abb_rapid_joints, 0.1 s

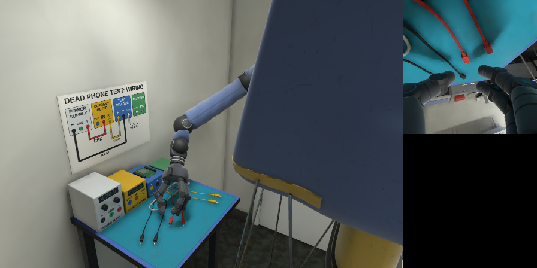R joints 60 40 -100 109 -42 9 -38, 469 35 55, -36 65 -67, -93 -23 27, 36, tips 0 -36 177, 15 23 178, -15 23 178. Torso joints 913. Camera -67 614 660, 53 -77 -35, -82 -57 1
MoveAbsJ [59.9,39.9,-100.4,108.9,-41.8,9.2,-37.7], vmax, fine, tool0;
g_MoveTo 36.4;
Set_thumb [0.0,-36.2,176.6];
Set_index [15.2,22.7,178.2];
Set_middle [-15.2,22.7,178.2];
Set_torso [912.9];

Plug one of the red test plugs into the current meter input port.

MoveAbsJ [58.7,40.5,-99.7,108.0,-40.9,11.2,-36.6], vmax, fine, tool0;
g_MoveTo 23.1;
Set_thumb [0.0,-24.2,176.5];
Set_index [15.2,19.9,178.0];
Set_middle [-15.2,19.9,178.0];
